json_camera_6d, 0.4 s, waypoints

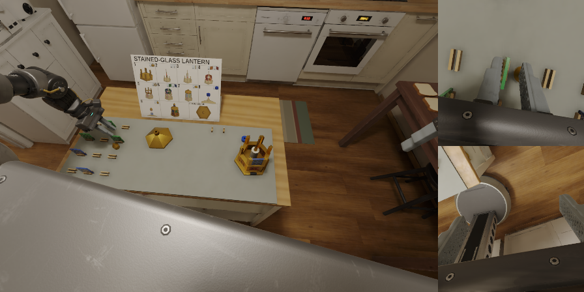R 456 11 363, 0 51 86, 97 22 -13, 110. L -479 -67 789, 41 50 76, -9 85 -52, 22. Base. Head 15 59. Camera 750, 0 -51 -86
{"right": {"position": [0.456, 0.011, 0.363], "rotation": [0.258, -0.830, 0.494, 0.966, 0.222, -0.133], "gripper": 0.110}, "left": {"position": [-0.479, -0.067, 0.789], "rotation": [0.910, -0.141, -0.391, -0.089, 0.852, -0.515], "gripper": 0.022}, "base": [0.000, 0.000, 0.000], "head": [0.260, 1.033]}

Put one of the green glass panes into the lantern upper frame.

{"right": {"position": [0.456, 0.011, 0.363], "rotation": [0.258, -0.830, 0.494, 0.966, 0.222, -0.133], "gripper": 0.110}, "left": {"position": [-0.491, -0.066, 0.799], "rotation": [0.909, -0.131, -0.395, -0.098, 0.856, -0.508], "gripper": 0.022}, "base": [0.000, 0.000, 0.000], "head": [0.258, 1.033]}
